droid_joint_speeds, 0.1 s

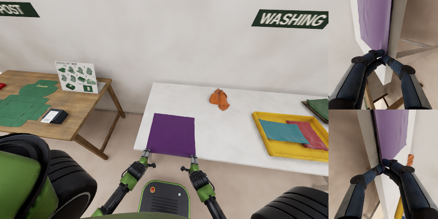R joints -30 -37 118 -12 -64 35, 354 -159 19, 86 -3 -50, 50 -2 87, 0, tips 0 -6 146, 12 4 147, -12 3 148. L joints -24 -39 119 -8 -62 25, 351 166 19, 86 -2 -50, -50 1 -87, 0, tips 0 5 147, 12 -5 148, -12 -5 148. Torso joints 642. Base. Head 8 52. Camera 104 10 861, 61 9 -79, 14 -99 0

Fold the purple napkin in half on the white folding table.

[0.09, 0.01, 0.17, 0.04, -0.17, -0.13, 1.00, 0.000, 0.000, 0.000, 0.000, 0.000, 0.000, 0.000, 0.000, 0.000, 0.07, 0.02, 0.18, 0.04, -0.19, -0.11, 1.00, 0.000, 0.000, 0.000, 0.000, 0.000, 0.000, 0.000, 0.000, 0.000, 0.000, 0.000, 0.000, 0.00, 0.00, 0.00]
